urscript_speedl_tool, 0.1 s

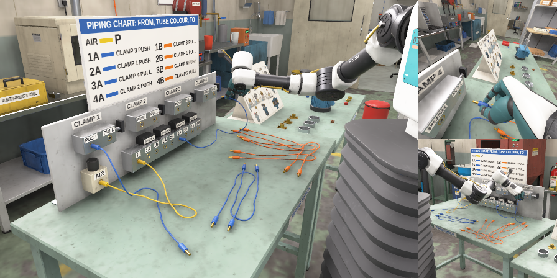R 88 354 1325, -42 87 27, 55 0 83, 0, tips 18 36 124, 16 57 125, 7 45 63, -10 43 56, -22 42 51. Base. Camera 528, 0 38 92, 100 -1 0

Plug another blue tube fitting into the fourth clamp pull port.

speedl(in_tool([0.043, 0.009, 0.009, -0.04, 0.01, 0.03]), a=5)
rq_move(255)
set_thumb([0.000, 0.000, 0.000])
set_index([0.000, 0.000, 0.000])
set_middle([0.000, 0.000, 0.000])
set_ring([0.000, 0.000, 0.000])
set_little([0.000, 0.000, 0.000])
set_base([0.000, 0.000, 0.00])
